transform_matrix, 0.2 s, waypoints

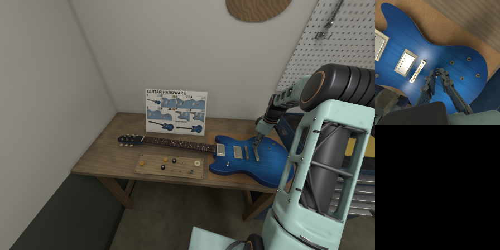R 579 -100 95, 0 0 -100, 81 -58 0, 14. Base. Head 15 42. Camera 1 157 687, 72 19 -67, 26 -97 0
matrix: 0.580 0.815 0.001 0.579 0.815 -0.580 -0.003 -0.100 -0.002 0.003 -1.000 0.095; gripper: 0.014
base: 0.000 0.000 0.000
head: 0.262 0.733

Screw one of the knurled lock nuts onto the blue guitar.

matrix: 0.582 0.813 -0.001 0.581 0.813 -0.582 0.001 -0.098 0.000 -0.002 -1.000 0.093; gripper: 0.011
